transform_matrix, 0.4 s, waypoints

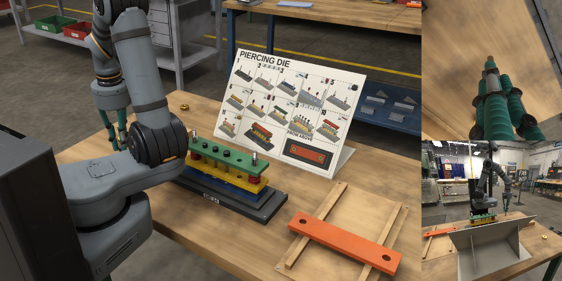R 319 198 93, 0 1 -100, -99 -15 0, 19. Base. Camera -294 -560 686, 69 50 -53, 57 -82 -3
matrix: 0.150 -0.989 0.001 0.319 -0.989 -0.150 0.006 0.198 -0.006 -0.002 -1.000 0.093; gripper: 0.019
base: 0.000 0.000 0.000

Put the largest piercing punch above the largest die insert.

matrix: 0.061 -0.998 0.005 0.332 -0.998 -0.061 0.009 0.067 -0.009 -0.005 -1.000 0.146; gripper: 0.011
